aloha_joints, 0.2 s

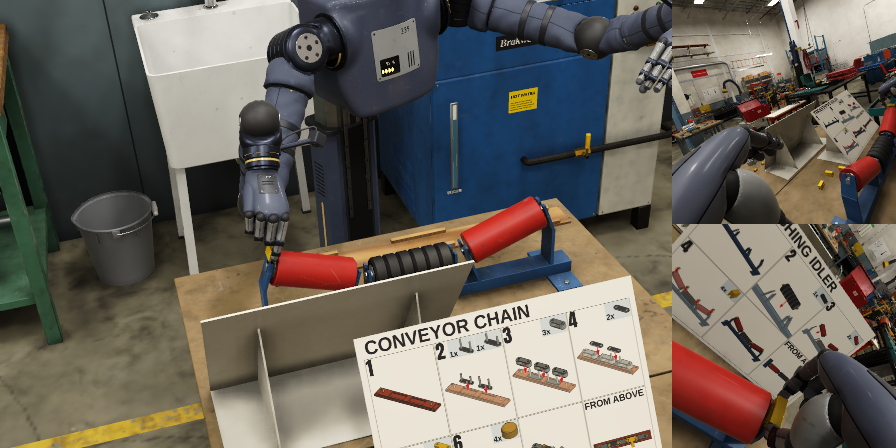R joints 27 37 30 110 -162 111 171, 454 -555 189, -5 -18 -98, 93 -36 2, 16, tips 16 24 124, 15 65 126, 6 45 63, -10 42 56, -22 42 51. L joints 75 29 -30 55 107 -84 -32, 655 161 336, -9 -62 -78, -50 71 -50, 96, tips 15 12 123, 21 -106 124, 4 -106 125, -13 -107 122, -28 -104 102. Torso joints 705. Camera 1650 -1204 1079, -71 47 -53, 58 81 -7
[1.310, 0.499, -0.524, 0.960, 1.869, -1.460, -0.553, 1.00, 0.015, 0.012, 0.123, 0.021, -0.106, 0.124, 0.004, -0.106, 0.125, -0.013, -0.107, 0.122, -0.028, -0.104, 0.102, 0.469, 0.638, 0.521, 1.925, -2.831, 1.939, 2.989, 0.17, 0.016, 0.024, 0.124, 0.015, 0.065, 0.126, 0.006, 0.045, 0.063, -0.010, 0.042, 0.056, -0.022, 0.042, 0.051, 0.705]

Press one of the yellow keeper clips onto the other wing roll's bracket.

[1.310, 0.499, -0.524, 0.960, 1.869, -1.460, -0.553, 1.00, 0.015, 0.012, 0.123, 0.021, -0.106, 0.124, 0.004, -0.106, 0.125, -0.013, -0.107, 0.122, -0.028, -0.104, 0.102, 0.466, 0.635, 0.521, 1.925, -2.833, 1.934, 2.989, 0.01, 0.017, 0.041, 0.119, 0.018, 0.047, 0.120, 0.006, 0.045, 0.063, -0.011, 0.043, 0.056, -0.022, 0.042, 0.051, 0.705]
